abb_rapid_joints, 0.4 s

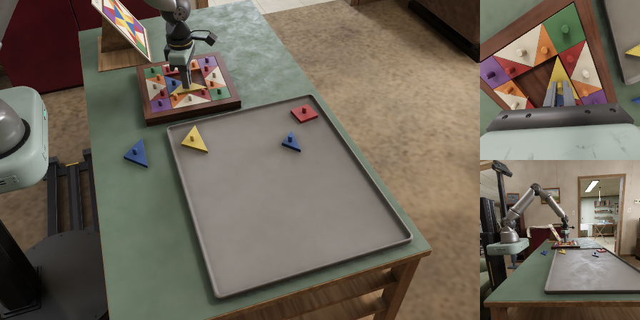R joints -19 37 -7 106 7 38 32, 531 119 51, 0 0 -100, -41 -91 0, 11. Torso joints 484. Base. Camera 394 -947 800, 18 68 -71, 95 -30 -5
MoveAbsJ [-19.3,36.6,-7.3,106.1,7.2,37.6,32.1], vmax, fine, tool0;
g_MoveTo 10.9;
Set_torso [483.7];
Set_base [0.0,0.0,0.0];

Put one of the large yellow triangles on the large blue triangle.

MoveAbsJ [-19.1,36.9,-7.2,106.6,7.3,36.8,31.9], vmax, fine, tool0;
g_MoveTo 0.0;
Set_base [0.0,-0.1,0.0];
